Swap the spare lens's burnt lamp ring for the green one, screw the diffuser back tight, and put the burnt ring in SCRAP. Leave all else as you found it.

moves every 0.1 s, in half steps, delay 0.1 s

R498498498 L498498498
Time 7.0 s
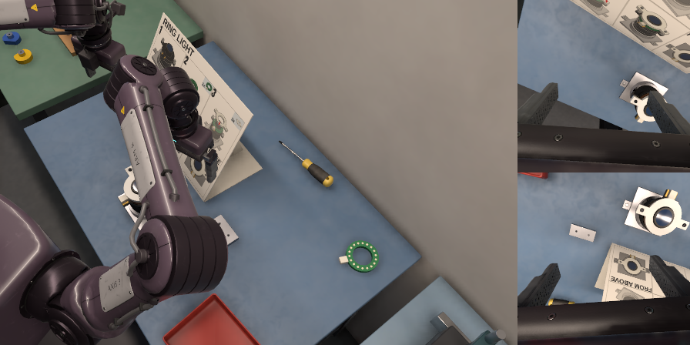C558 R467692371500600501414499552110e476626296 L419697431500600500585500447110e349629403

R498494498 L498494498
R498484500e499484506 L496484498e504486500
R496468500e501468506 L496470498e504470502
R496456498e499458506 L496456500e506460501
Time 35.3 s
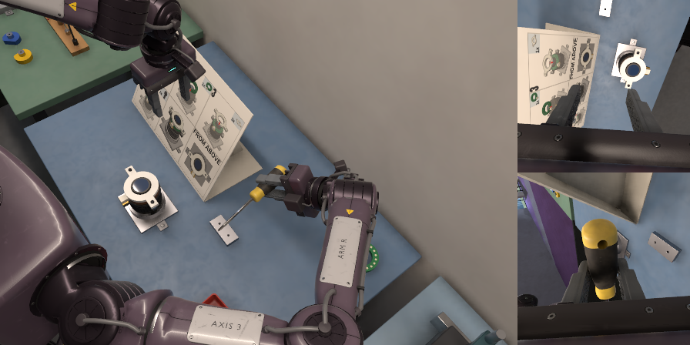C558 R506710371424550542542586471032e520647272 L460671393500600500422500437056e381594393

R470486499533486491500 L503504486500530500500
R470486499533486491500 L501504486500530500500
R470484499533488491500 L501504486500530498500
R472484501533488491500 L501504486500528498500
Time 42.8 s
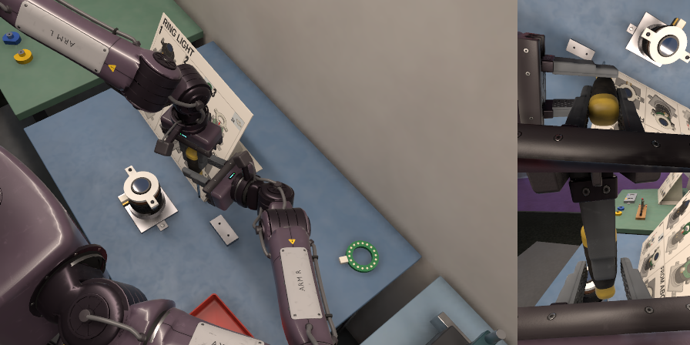C558 R469699378423525558560499580048e518654262 L471696377499600500416499554029e397599390

hold
hold
R500500498500500498518
R507500493
R514498485
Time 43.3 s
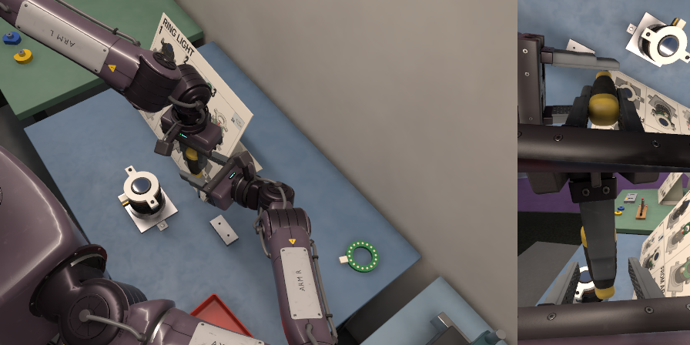C558 R469699378423525558560499580066e518654262 L471696377499600500416499554029e397599390

R520496478
R527496477
R529496477
R526496479
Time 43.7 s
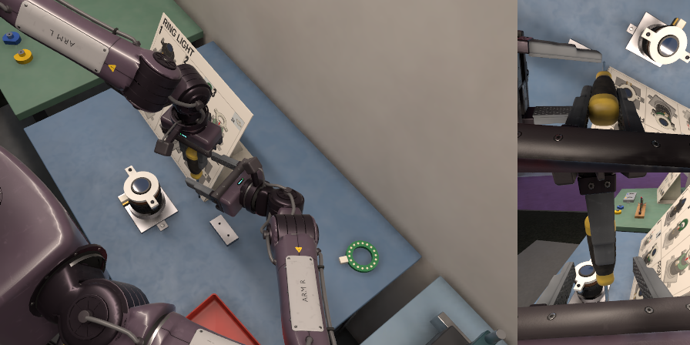C558 R474699374423525558560499580070e516655257 L471696377499600500416499554029e397599390

R518498484
R509500489
hold
R498498500
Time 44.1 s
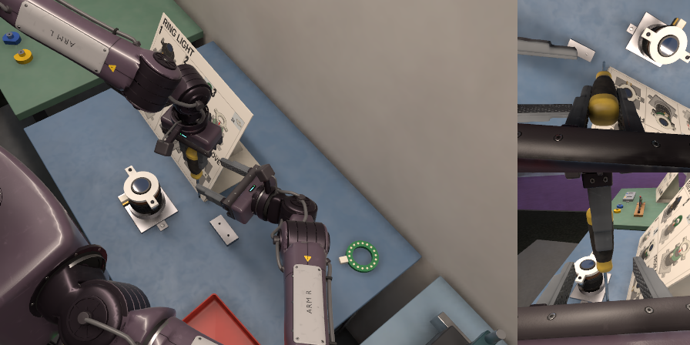C558 R479699371423525558560499580070e514655254 L471696377499600500416499554029e397599390

hold
hold
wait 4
R496504500500500500510 L494498499500508500500
R496508498 L492496499500516500500
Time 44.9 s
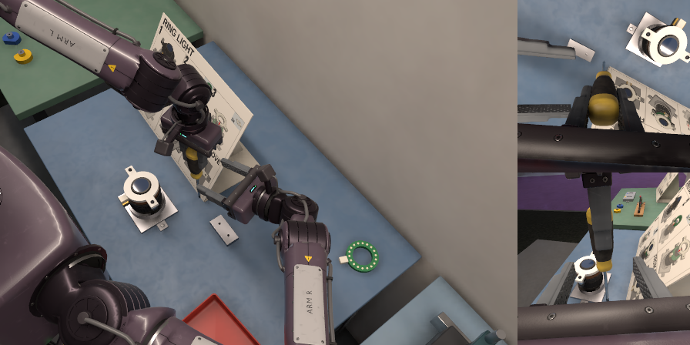C558 R479699371423525558560499580070e515655254 L471696377499600500417499556029e397599390

R496512496 L490494499500524500500
R495514493 L488494499500530500500
R492516495 L486494499500534500500e491490485
R490518497 L484492498500536500500e490488485
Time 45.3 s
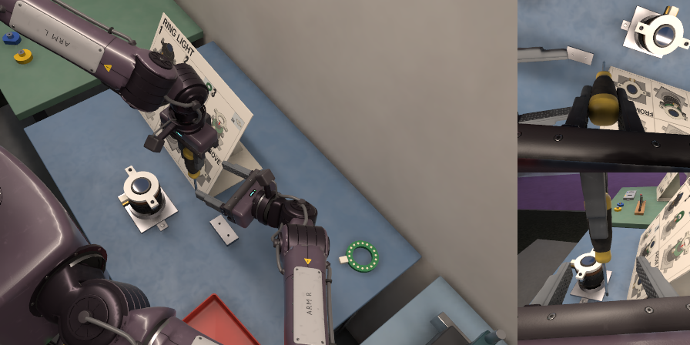C558 R479702370423525558560499580080e515656254 L470695377499600500429499570029e396598388

R492520495 L484492498498536498500e489490489
R495520493500500502500 L486494501498538498500
R493520493e502516502 L486496501500538500500
R492520495 L486494501500538500500e495500508
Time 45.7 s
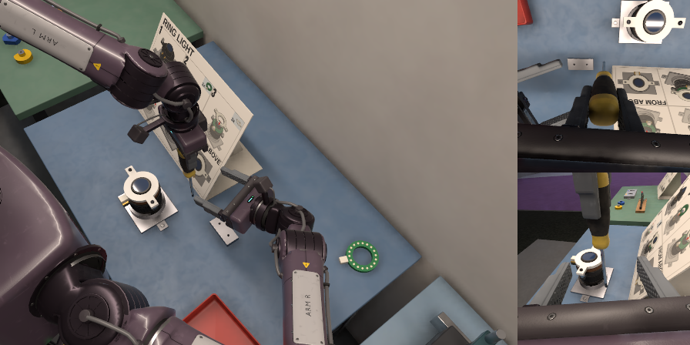C558 R478707369422524558560499580080e515657254 L467694377499600500451500587029e392595386

R493520493 L484494498500538500500e495502512
R492518495502500500500 L486494501500536500500e493502509
R492520495 L486494501500536498500e495502510
R492520495 L484494498500538500500e493498505
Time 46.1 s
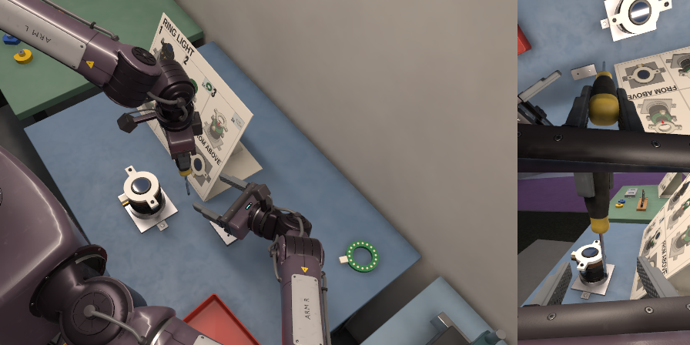C558 R477711368422524558560499580080e515659254 L465693377500600500478500598029e390595387

R493520493 L484494498500538500500e495500510
R493520491 L486496499500536500500e495502510
R493518493 L484496498498536500500
R490520495 L484496498500538500500e492498503
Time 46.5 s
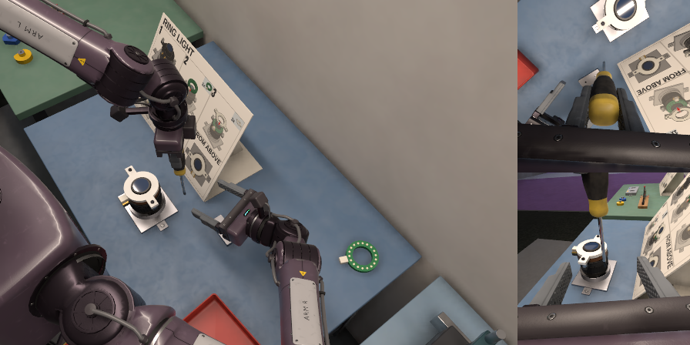C558 R476716366422524558560499580080e515660255 L462692376500600500506500600029e388594389

R488520495500500500500 L484496498500538498500e493502509
R488518495 L484498498500538500500
R488518497 L484498498500538500500
R488518497e503514506 L484496496500536500500e495504512
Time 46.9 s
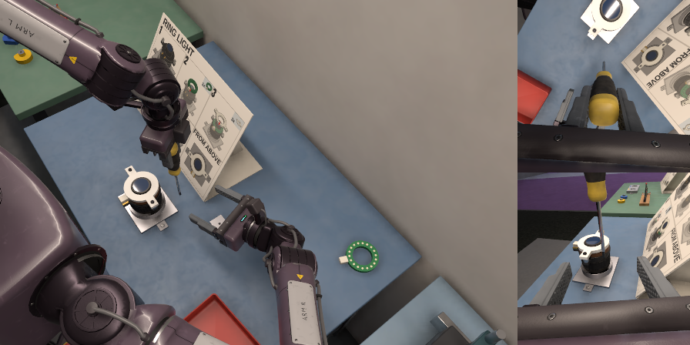C558 R474721365422523558560499580080e516661256 L459692376500600500539500592029e384593390

R486516497 L484496496500536500500e494504516
R484516496500500502500 L482500498500538500500
R482514496 L484500498500538500500e495502508
R482516496 L484498498500536500500e495504512
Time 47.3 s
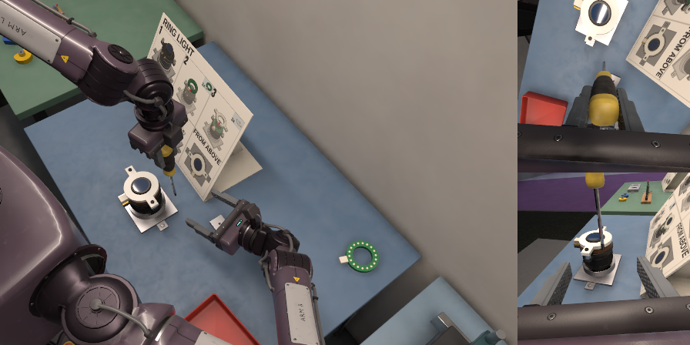C558 R472724365422523558560500580080e516663257 L456692375500600500560500580029e383594391

R484514496 L484498498500536500500
R484514496 L484498498500538500500
R482516496502500500500 L482498498500538500500e495504510
R482516496 L482498500500538500500e494506516
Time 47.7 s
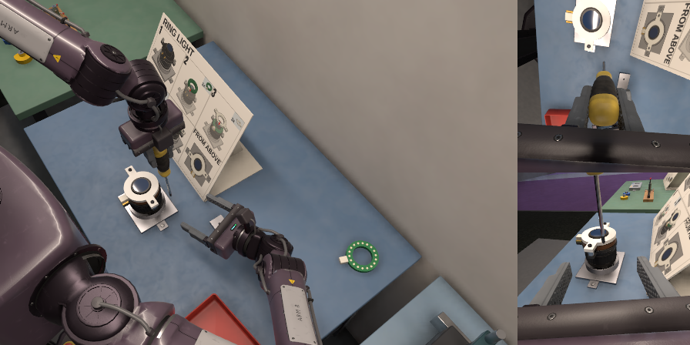C558 R468728364422522558560499580080e516664258 L454692375500600500580500559029e380593392

R484516496 L484500502500538500500
R484516496 L484498500500536500500
R484516496 L484498498500536500500e495504510
R482516496 L484498496500538500500e497506514
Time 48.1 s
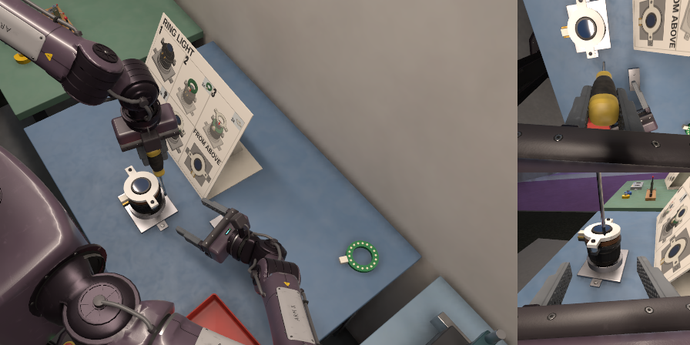C558 R465732363422522558560499580080e517665260 L451692375500600500594500534029e378594394

R482516498 L484500498500538500500
R480514500 L484498498500538500500
R480512500 L484500498500536500500e497504510
R480510502 L486500499500536500500e499508514
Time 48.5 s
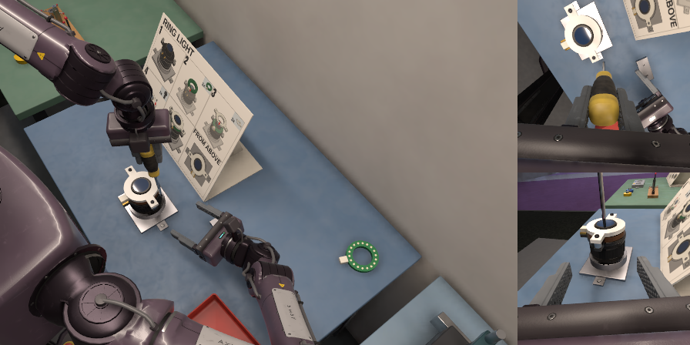C558 R461736363422522558560499580080e518667262 L447692374500600500600500502029e376594396

R479510506 L488502499500538500500
R479510506 L488502501500538500500
R481506506 L488502499500536500500
R481504508 L486502499500536500500
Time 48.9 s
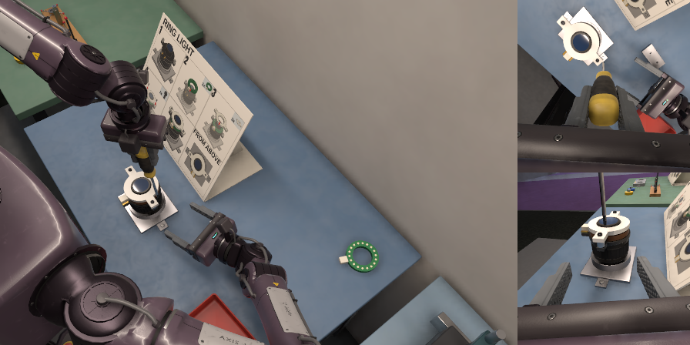C558 R458738364422522558560499580080e518668264 L446693375500600500597500477029e374594396

R479504510 L486504501500538500500
R479504510 L488502501500538500500
R479504512 L488502501500536500500
R481502510 L488502501500532500500
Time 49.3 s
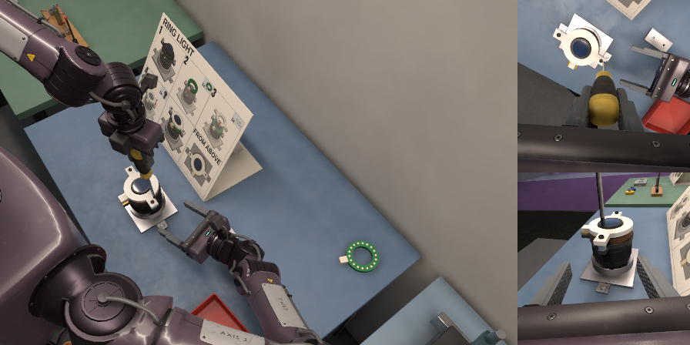C558 R454739367422522558560499580080e519671268 L443694374500600500585500448029e372593395

R485502507 L490502499500524500500
R489502505 L492500499500518500500
R494500503
hold
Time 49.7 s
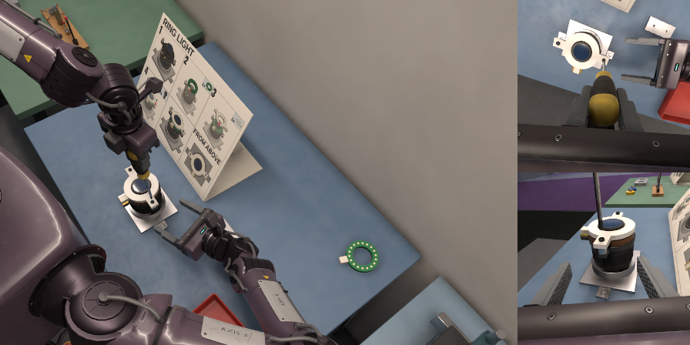C558 R452740368422522558560499580080e519671270 L442694375499600500577500436029e371593395

hold
L496500498500504498500
L496504498500510498500
L496506500500514500500
L496506500500516500500
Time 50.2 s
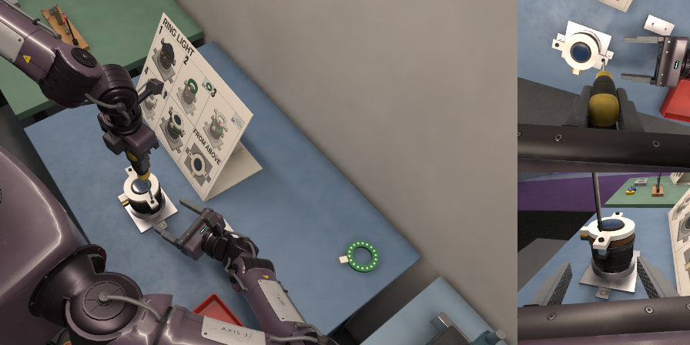C558 R452739368422522558560499580080e519671270 L442695374500600500574500432029e372593395

L498506500500518500500
L498508500500518500500
L496506500500514500500
L496504502500510500500
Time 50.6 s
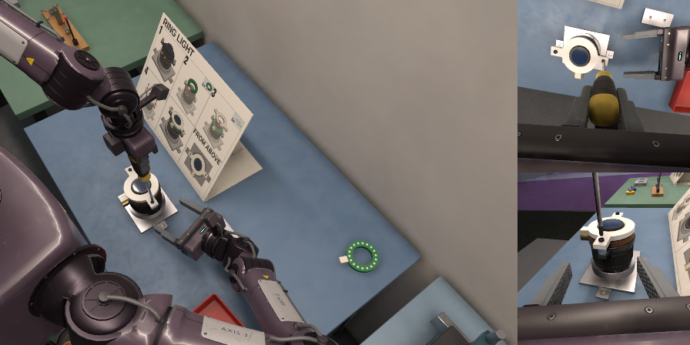C558 R452739368422522558560499580080e519671270 L442696374500600500565500424029e372593394

hold
hold
hold
L496502500
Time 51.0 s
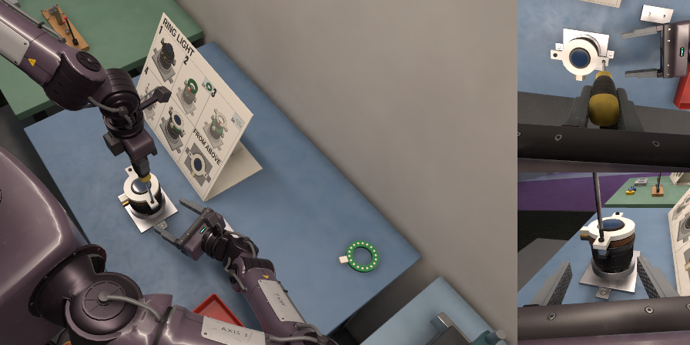C558 R452739368422522559560499580080e519671270 L442697375500600500562500421029e373593394

L496504500
L496504500
L496504500
L496504500
hold
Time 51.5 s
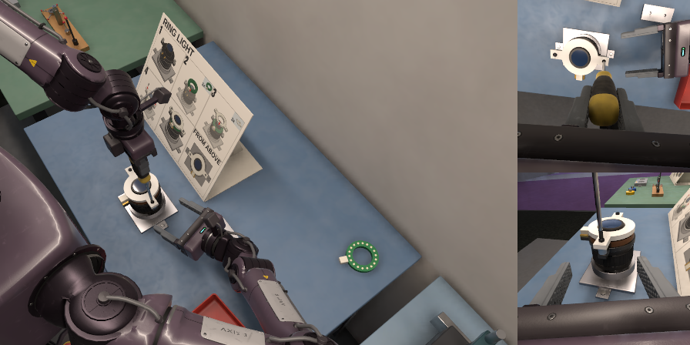C558 R452739368422522559560499580080e519671270 L442698375500600500562500421029e373593394

hold
L498506500
L496508500
L496508500500490498500
L496508500500480498500
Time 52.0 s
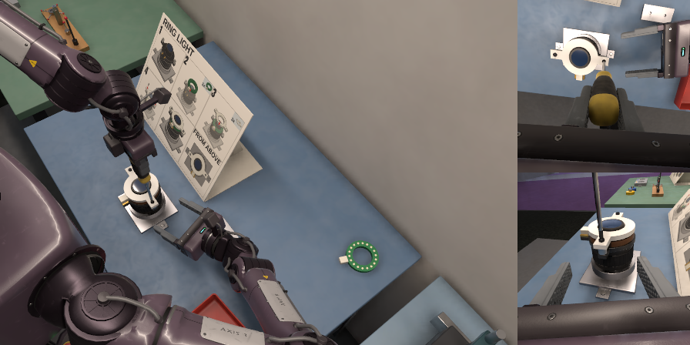C558 R452739368422522559560499580080e519671270 L442698374500600500563500422029e373593394

L498510500500472500500
L498510500500464500500e507504507
L496510500500458498500e505506509
L496510500500454498500e505508515
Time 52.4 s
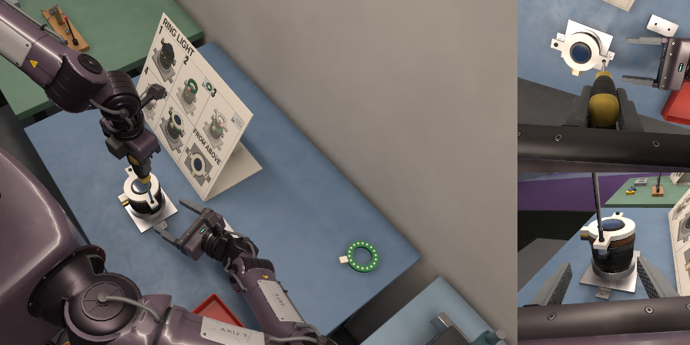C558 R452739368422522559560499580080e519671270 L442698374499600500579501438029e374593395

L496510500498450498500e508510517
L496510500498446498500
L496510500498440498500
L496508500500432498500
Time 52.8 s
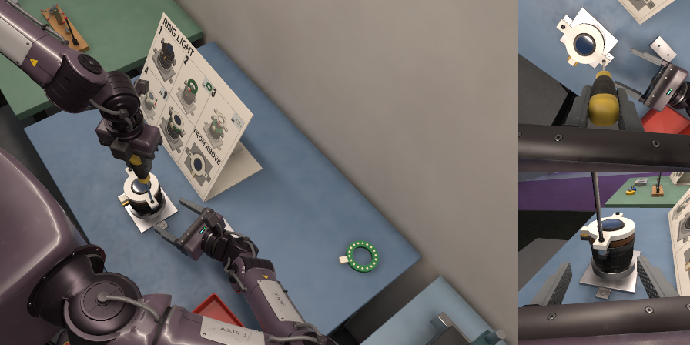C558 R452739368422522559560499580080e519671270 L442698374500600500596500473029e375595397

L496508500500426498500
L496508502498424500500
L496508500498426500500
L496508500500430498500e507512513
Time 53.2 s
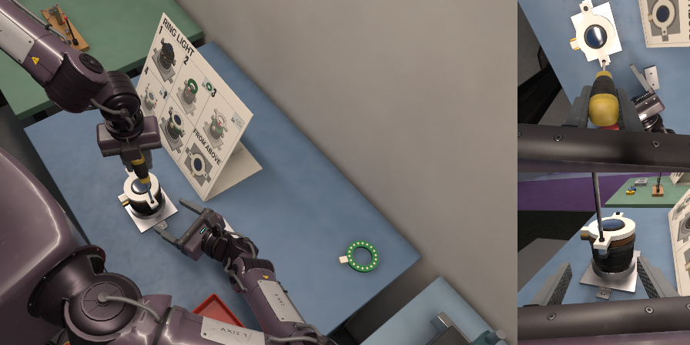C558 R452739368422522559560499580080e519671270 L442698374500600500596500527029e375597402

L496508498500442498500e505508509
L496508498500458500500
L496508500498478500500
R498500500
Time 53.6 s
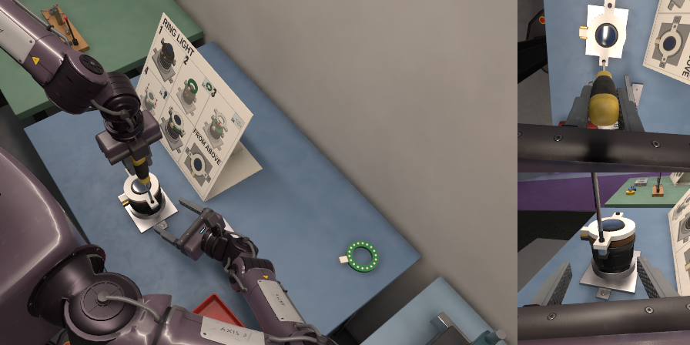C558 R452739368422522559560499580080e519671270 L442698374500600500579500561029e376599403

hold
hold
L496508498500480500500
L496508498500458500500
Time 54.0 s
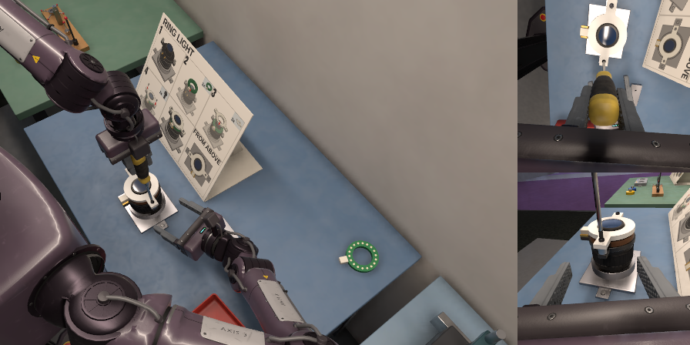C558 R451739368422522559560499580080e519671270 L442698374500600500575500566029e376599404

L496508500498436500500
L496506500498418498500
L496506500498408498500e506516517
L498506500498406500500
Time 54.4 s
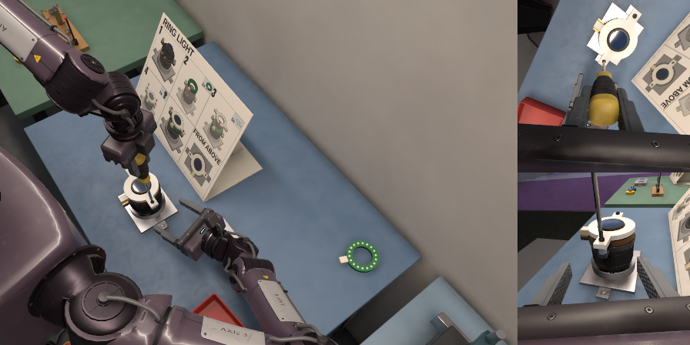C558 R452740368422522559560499580080e519671270 L442698374500600500536499593029e377601406

L496506498498408500500
L496508498498408500500
L496508500498408498500e506518517
L496508500498408498500e506516517
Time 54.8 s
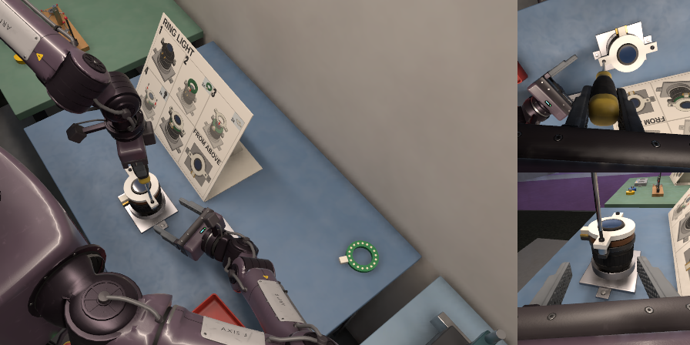C558 R452739368422522559560499580080e519671270 L442698375500600501459499591029e379605410

L496508500498406500500e508520519
L496508500498406500500e508520517
L496508500498408500500e506520517
L496510500498408500500e508520517
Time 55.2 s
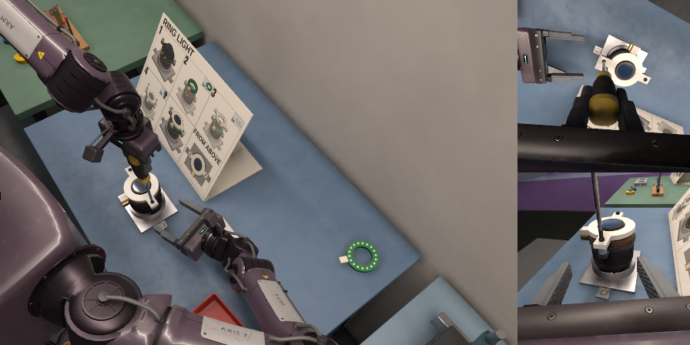C558 R452739368422522559560499580080e519671270 L442698375500600501414500551029e380607412

L494510497498406500500e508520517
L494510497498406498500e507520515
L494510497498408500500e507520515
L496510500498408500500e502506504
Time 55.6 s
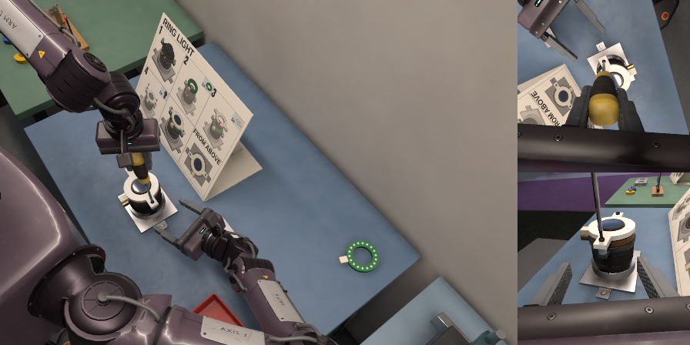C558 R451739368422522558560499580080e519671270 L442698375500600501403501475029e381611415

L496510500498408500500e500500500
L496510500498408500500e503510508
L496508500498406500500e507516513
L496508500498406500500e500502502
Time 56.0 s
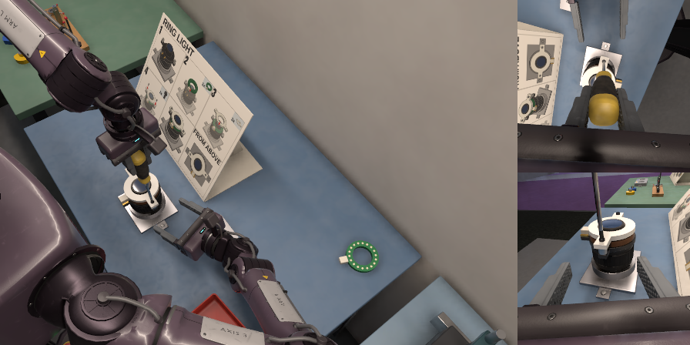C558 R452739368422522559560499580080e519671270 L442698375500600501442501419029e381611415

L496508500498408500500e498500500
L496508498498410498500e503510506
L496508498500426498500e507514511
L496508498498448500500e505512509
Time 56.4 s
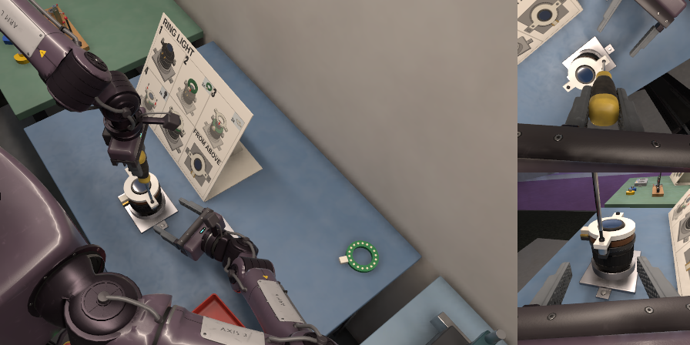C558 R451739368422522559560499580080e519671270 L442698374500600501496501400029e381611415

L498508500498472500500
L496508500498490500500
hold
hold
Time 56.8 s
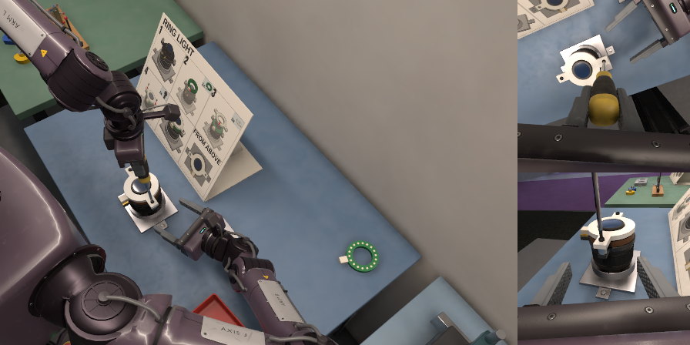C558 R452739368422522558560499580080e519671270 L442698374499600501514501401029e381612415

L496502500
L496498500
L496494500
L496490500500502500500
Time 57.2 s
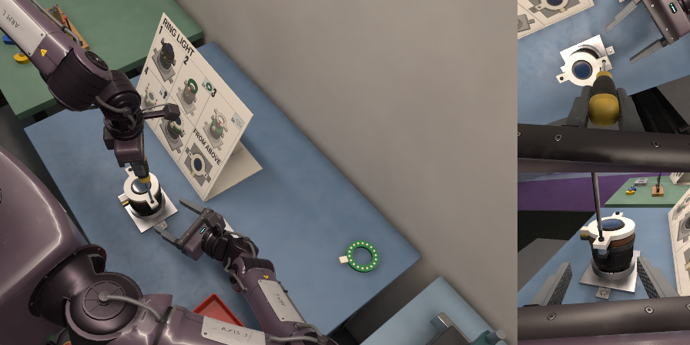C558 R452740368422522558560499580080e519671270 L442698375500600500514500401029e381612416

L496490498500512498500
L496496498500530498500
L496498500500564500500
L498498502500592500500e495486487
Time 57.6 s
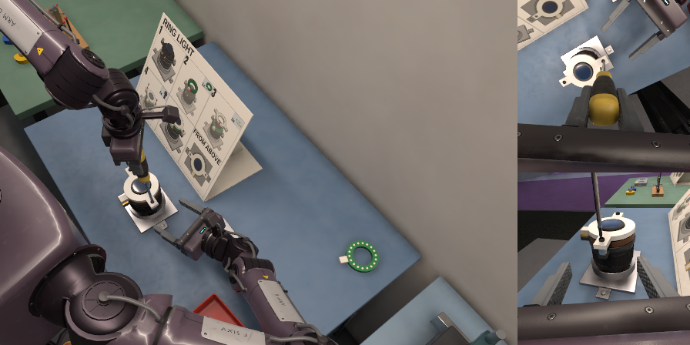C558 R452739368422522559560499580080e519671270 L442697374500600500496500400029e380611415

L498498500500604500500
L498498500500606500500
L496500500500606500500e495482485
L496500500500606500500
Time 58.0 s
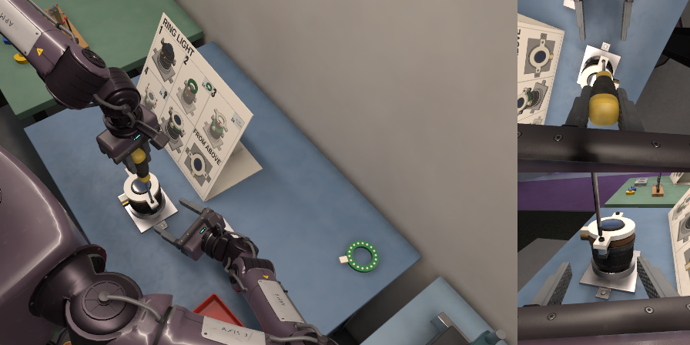C558 R452739368422522558560499580080e519671270 L442696375500600500427500432029e379608413

L496500500500606498500
L496498500500606498500e494484483
L496498500500608498500
L496498500500608500500
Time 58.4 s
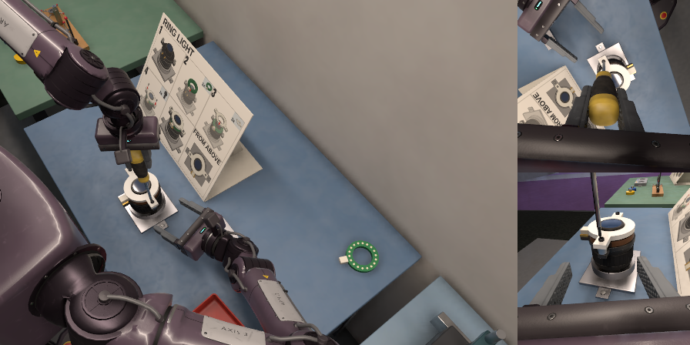C558 R452739368422522558560499580080e519671270 L442696375500600500400500506029e377604410

L496498500500606500500e494484479
L496498500500606498500
L496498500500608498500
L496498500500606500500e496482479
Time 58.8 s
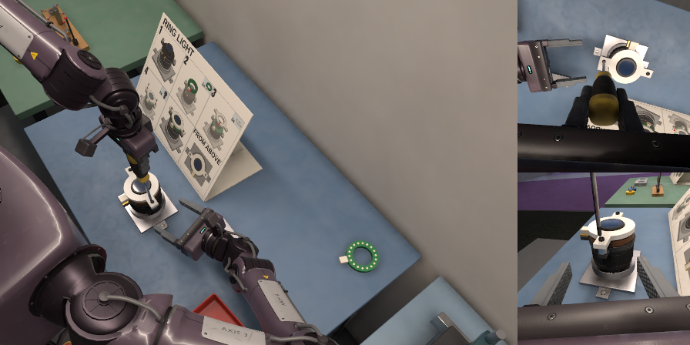C558 R452739368422522558560499580080e519671270 L442696375501600500436501577029e375601406

L496498500500606500500
L498498500500606498500
L498500500500608498500e497484476
L496498500500608500500
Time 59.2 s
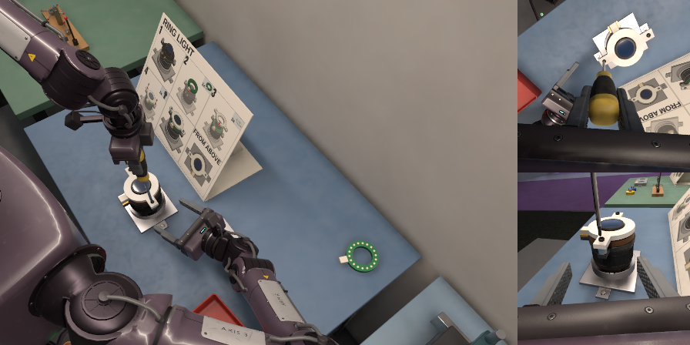C558 R452739368422522559560499580080e519671270 L442696375501600500511500599029e374597402

L496498500500606500500e501496492
L496498500500606500500
L498498502500606500500e506506505
L496500500500602500500
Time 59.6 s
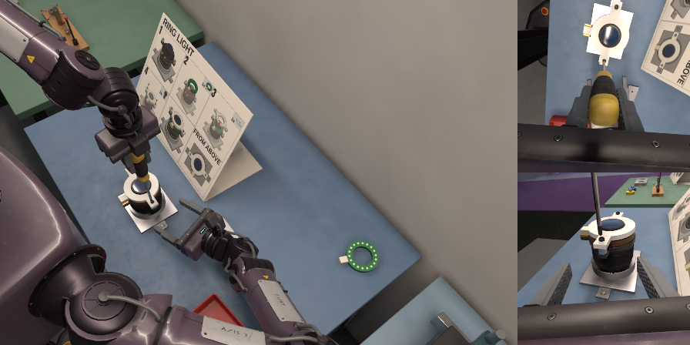C558 R452739368422522558560499580080e519671270 L442696374500600500585500552029e373595399

L496500500500576500500
L496500500500546500500
L498502498500520498500
L498506500500506498500
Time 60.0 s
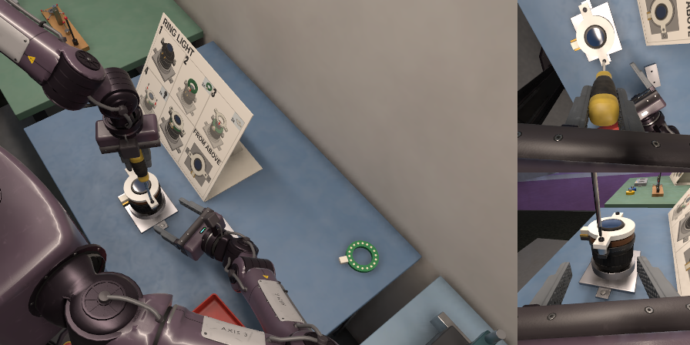C558 R452739368422522558560499580080e519671270 L442697374500600500599500515029e373595398

L498508500
L498508500
L498506500
hold
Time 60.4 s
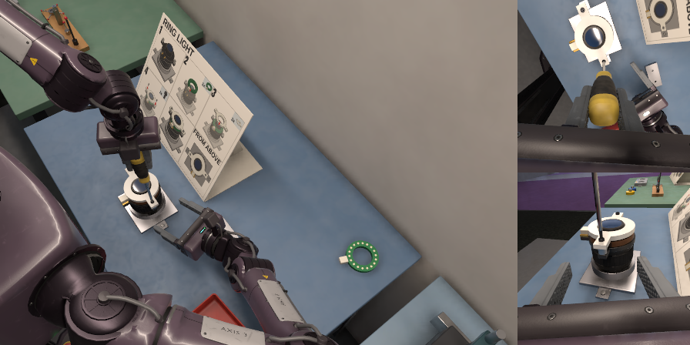C558 R452739368422522559560499580080e519671270 L442698374500600500599500514029e374595398

hold
L496504502500478500500
L496504502500452500500
L496506502500426500500
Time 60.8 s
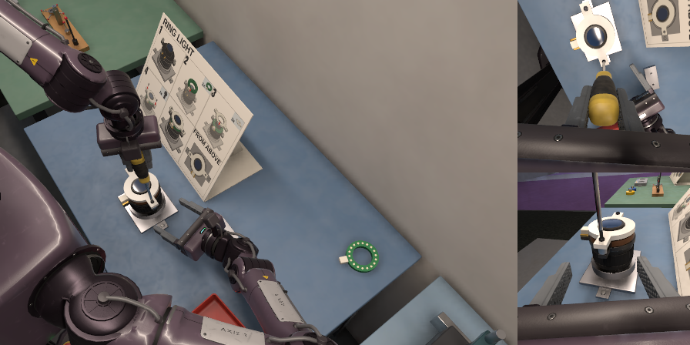C558 R452740368422522559560499580080e519671270 L442698374500600500595500531029e374596399

L496506502500406498500
L494506499500396498500
L496506500500396500500e510516519
L496506500500396500500
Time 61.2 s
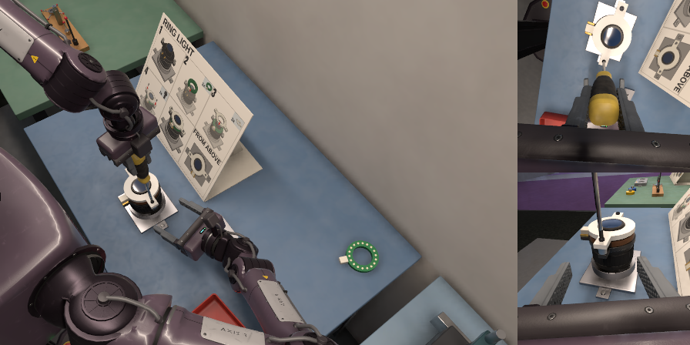C558 R451739368422522559560499580080e519671270 L442698374500600500558500581029e375599403

L496506500500394500500
L496506500500394500500e512518521
L496506500498394500500
L496506500498396500500
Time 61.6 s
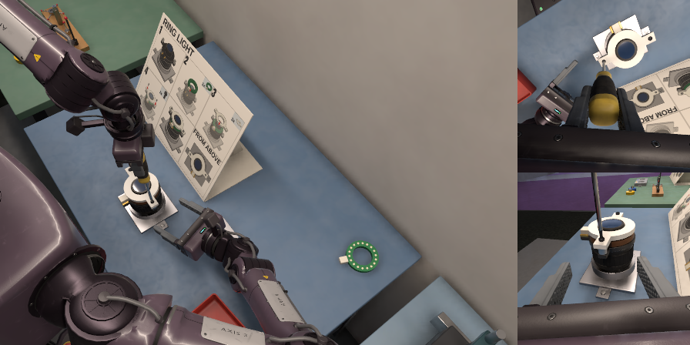C558 R452739368422522559560499580080e519671270 L442698375500600500484500599029e377602407

L496506500498396500500e510518517
L496506500498394500500
L496506500500394500500
L496506500498394500500e508520517
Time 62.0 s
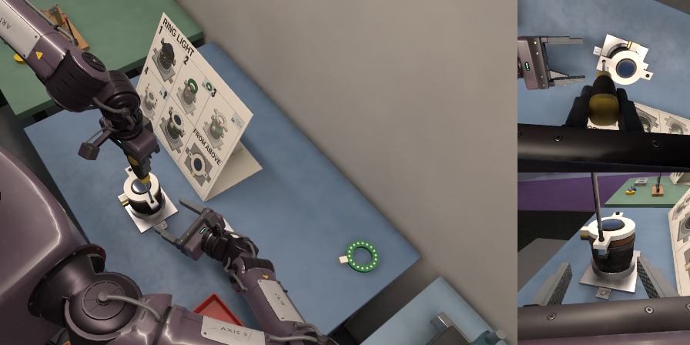C558 R452739368422522559560499580080e519671270 L442698375500600501419500558029e378605410

L494506499498396500500
L494506499498396500500
L496506500498396500500e509520515
L496506500498394500500
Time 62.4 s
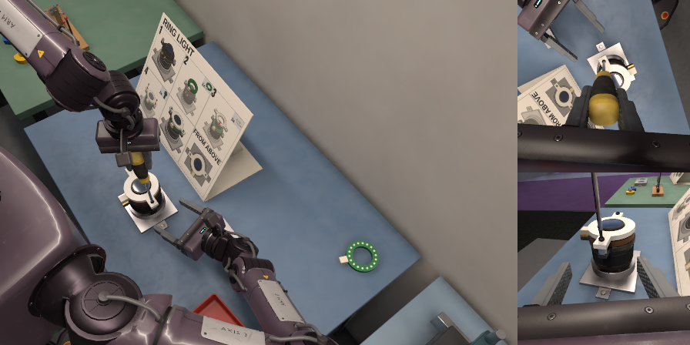C558 R452739368422522559560499580080e519671270 L442698375500600501403500475029e380609414

L496506498498394500500e507514511
L496506500498394500500e500500500
L496504498498396500500
L496504498500396500500e505512509
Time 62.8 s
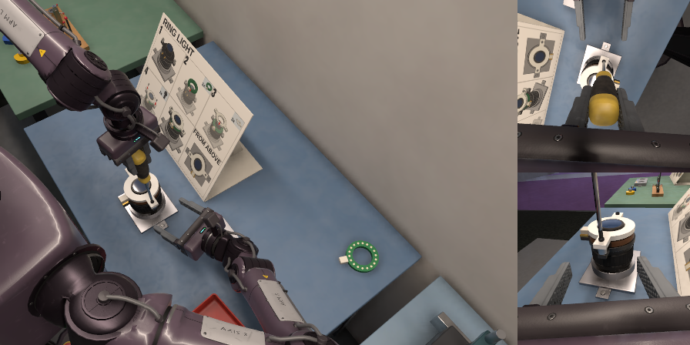C558 R452739368422522559560499580080e519671270 L442698375500600501450501414029e381610415

L496504500498398500500e502504504
L496504502498416500500e494496497
L496504500498440498500
L496500500500466498500
